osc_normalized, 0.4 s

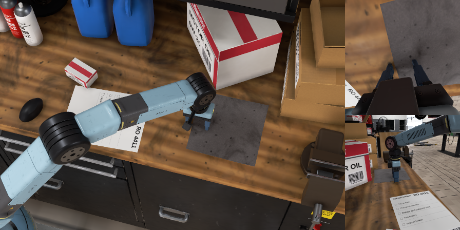R 749 534 13, 0 0 -100, 100 0 0, 53. Camera 952 -348 1756, -15 45 -88, 96 27 -3

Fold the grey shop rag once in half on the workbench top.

[0.052, -0.003, -0.007, 0.001, -0.005, 0.000, 0.46]
